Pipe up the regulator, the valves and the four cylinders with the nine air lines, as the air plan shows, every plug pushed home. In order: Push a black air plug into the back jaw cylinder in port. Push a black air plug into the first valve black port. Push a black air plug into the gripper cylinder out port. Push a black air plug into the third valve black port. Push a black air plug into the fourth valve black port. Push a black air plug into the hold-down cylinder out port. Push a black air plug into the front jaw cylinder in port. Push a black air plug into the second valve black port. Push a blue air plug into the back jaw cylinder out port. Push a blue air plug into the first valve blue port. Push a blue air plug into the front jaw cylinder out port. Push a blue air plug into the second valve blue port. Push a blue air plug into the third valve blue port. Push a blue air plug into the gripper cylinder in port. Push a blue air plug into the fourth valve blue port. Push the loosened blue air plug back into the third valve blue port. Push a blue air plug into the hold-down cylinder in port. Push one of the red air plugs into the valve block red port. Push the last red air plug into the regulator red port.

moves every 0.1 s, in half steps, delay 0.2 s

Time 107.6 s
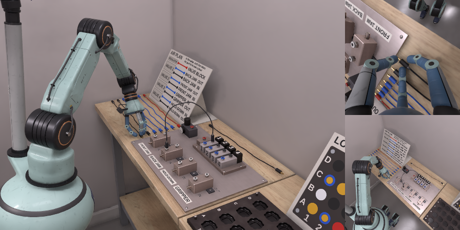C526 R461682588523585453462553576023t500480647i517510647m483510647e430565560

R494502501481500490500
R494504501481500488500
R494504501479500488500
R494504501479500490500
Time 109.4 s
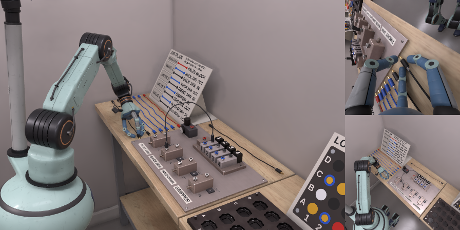C526 R459682588531564430473577558023t500480647i517510647m483509647e427580572

hold
R502502500500502500500
R502502500i499502500m499502500
hold
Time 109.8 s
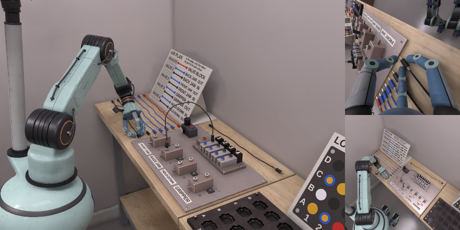C526 R459683588529563428476578558023t500480647i518509647m483509646e428582573

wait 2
Ri492498501m507497501
hold
Ri494498501
Ri496499500m505498500
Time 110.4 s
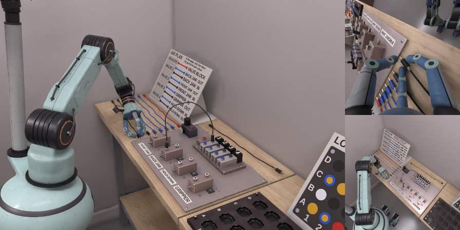C526 R459683588529563428476578559019t500480647i515508647m485508647e428582573

Rm504499499
Ri496501499
hold
hold
hold
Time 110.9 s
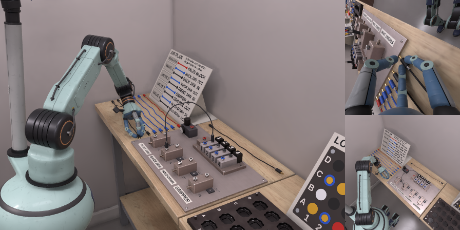C526 R459683588529563428476578559016t500480647i513506648m488506648e428582573

R500488498
R500472496502502500500
R501458488504502502500
R502450480504502502500
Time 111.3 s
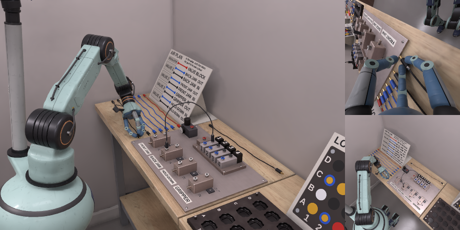C526 R459680587529564428477577559016t500480647i513507648m488506648e428579572

R502452468504502502500
R501458458504502504500
R503464453504502504500
R507470451506502501500
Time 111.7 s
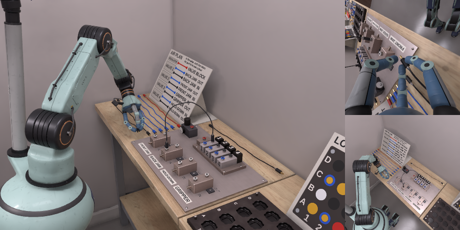C526 R460670581527567430476575562016t500480647i513508649m488506648e428568564

R506476449506502501500
R506478449504502504500
R508480447504500504500
R510482445504498502500
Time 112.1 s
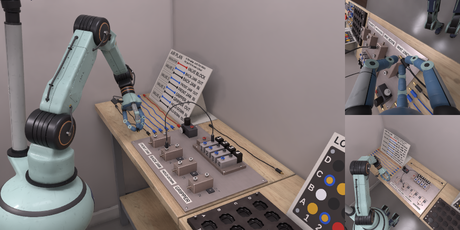C526 R461665570525570433476571566016t500480647i513508649m488506648e428558554

R512484444
R514486446502498502500
R514488446502496502500
R514488446
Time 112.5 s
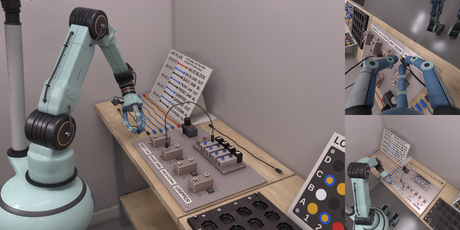C526 R463661558525572436474569567016t500480647i513508649m488506648e428551544

R516490446502498500500
R518492446502498502500
R518492446502498502500
R520494447504496502500
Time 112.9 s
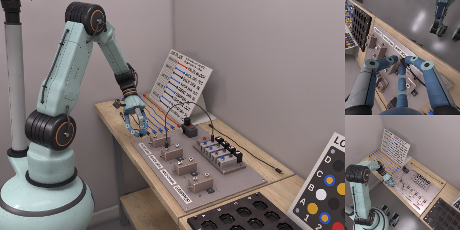C526 R467659546525574437472568568016t500480647i513508649m488506648e428546536

R520494447
R522494449502498502500
R524496449504498502500
R524498449504496502500
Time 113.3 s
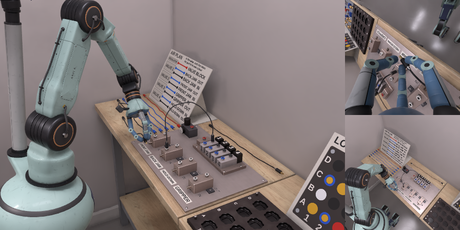C526 R472658535526576440469565569016t500480647i513508649m488506648e428542527

R524498447504498502500
R524498449504498502500
R526498447
R526498447502498500500
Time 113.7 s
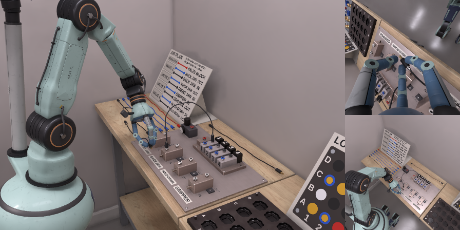C526 R477658524525578443467562571016t500480647i513508649m488506648e427539520

R526498447504498502500
R524498449504498502500
R524498447504500502500
R524498447504500502500
